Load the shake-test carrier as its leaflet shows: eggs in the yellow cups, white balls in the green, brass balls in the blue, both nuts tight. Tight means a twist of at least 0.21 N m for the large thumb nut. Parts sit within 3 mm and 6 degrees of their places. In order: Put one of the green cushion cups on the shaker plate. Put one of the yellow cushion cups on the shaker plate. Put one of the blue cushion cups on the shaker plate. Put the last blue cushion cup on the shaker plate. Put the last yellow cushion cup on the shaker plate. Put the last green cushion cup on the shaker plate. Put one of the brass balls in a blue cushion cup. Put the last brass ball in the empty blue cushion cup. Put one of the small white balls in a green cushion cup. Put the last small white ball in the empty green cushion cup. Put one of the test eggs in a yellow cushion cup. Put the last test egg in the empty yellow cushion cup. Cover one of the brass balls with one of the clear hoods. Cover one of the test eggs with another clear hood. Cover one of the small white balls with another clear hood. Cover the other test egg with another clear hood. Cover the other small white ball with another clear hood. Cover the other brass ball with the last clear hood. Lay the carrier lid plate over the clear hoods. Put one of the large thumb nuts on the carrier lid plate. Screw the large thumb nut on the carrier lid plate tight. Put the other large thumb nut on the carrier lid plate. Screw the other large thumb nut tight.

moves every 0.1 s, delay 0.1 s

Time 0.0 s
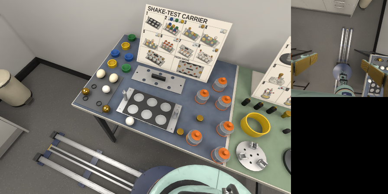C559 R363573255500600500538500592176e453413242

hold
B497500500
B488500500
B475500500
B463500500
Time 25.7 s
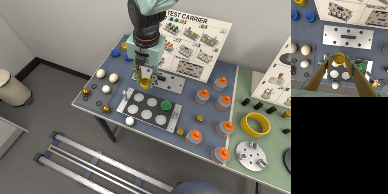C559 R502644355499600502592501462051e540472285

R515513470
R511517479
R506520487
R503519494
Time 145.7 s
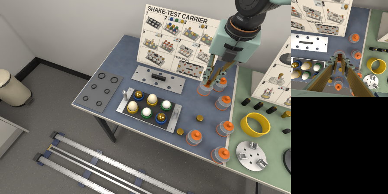C559 R564626352500600500592500462015e610477264

R457497508
R454502509
R454502508
R455502508
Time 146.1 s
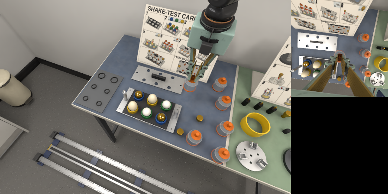C559 R545625356501600499592498461015e599485268

R455501507
R455501503
R455500499
R454501495
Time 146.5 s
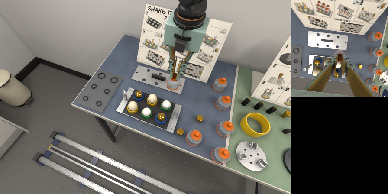C559 R526625358501600499592499462015e588492271

R455501492
R455501491
R455500492
R455501492
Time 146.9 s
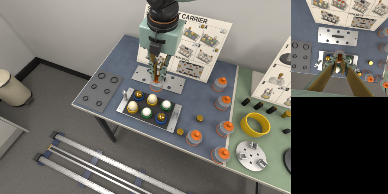C559 R507625355501600500592499461015e577498270

R457504492
R465511493
R474519496
R487523498
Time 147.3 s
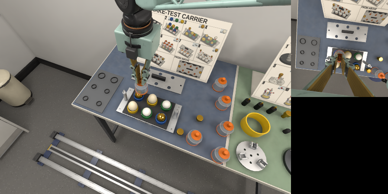C559 R491629352501600500592499462015e567507271

R496522499
R500517500
R500513500
R500507500
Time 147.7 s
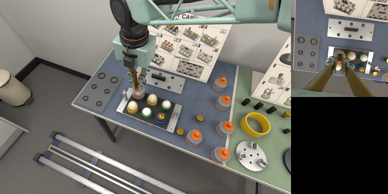C559 R490637352500600500592500462015e566509272

hold
hold
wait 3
R501501500
R501502500
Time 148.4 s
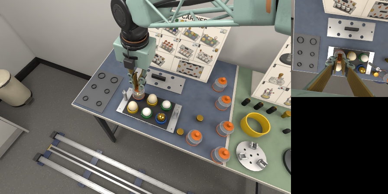C559 R490638352500600500592500462015e566509272

R500502500
R500502500
R500503500
R500504500
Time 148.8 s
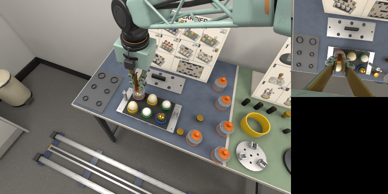C559 R490639352500600500592500462015e566509273

R500504500
R500505500
R500505500
R500505500
